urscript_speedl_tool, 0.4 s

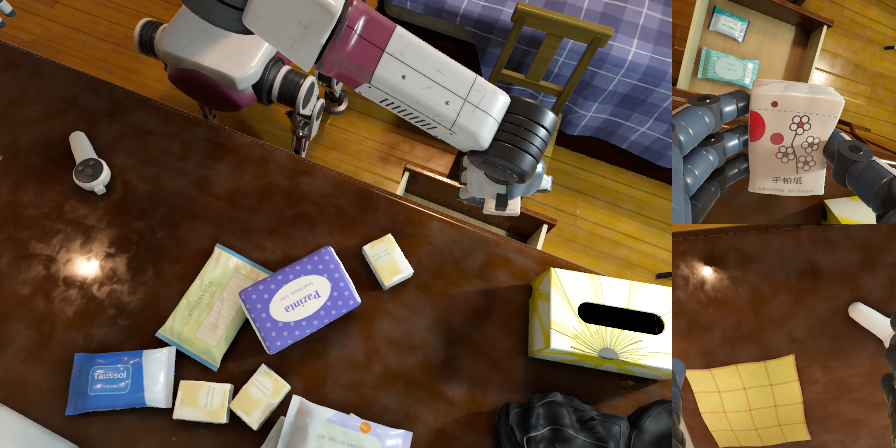R -555 487 562, -4 100 5, 91 6 -42, 126, tips 0 -75 145, 23 74 147, 0 74 147, -23 74 147. L 243 632 332, 28 93 25, 95 -23 -21, 41, tips 0 31 145, 23 -29 147, 0 -27 146, -23 -28 146. Camera 1401, -1 92 40, 100 1 0

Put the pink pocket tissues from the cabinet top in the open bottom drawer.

speedl(in_tool([0.000, 0.000, 0.000, 0.00, 0.00, 0.00]), a=5) # right
rq_move(0) # right
set_thumb([0.000, 0.000, 0.000]) # right
set_index([0.000, 0.000, 0.000]) # right
set_middle([0.000, 0.000, 0.000]) # right
set_ring([0.000, 0.000, 0.000]) # right
speedl(in_tool([0.094, -0.015, 0.212, 0.00, -0.01, -0.52]), a=5) # left
rq_move(178) # left
set_thumb([0.000, 0.000, 0.000]) # left
set_index([0.000, 0.000, 0.000]) # left
set_middle([0.000, 0.000, 0.000]) # left
set_ring([0.000, 0.000, 0.000]) # left
